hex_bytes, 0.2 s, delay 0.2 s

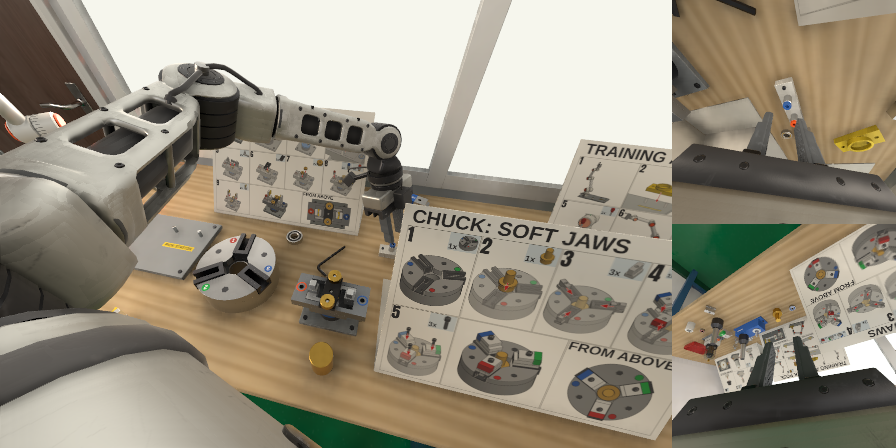R 475 167 -67, 27 82 50, -88 0 48, 26. L 132 419 382, 25 94 -23, 68 0 73, 31. Base. Head 29 46. Camera 498, 0 72 70, 100 0 0

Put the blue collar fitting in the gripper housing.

800800800800800800C3183D80A8C3800800800B72800800800800800
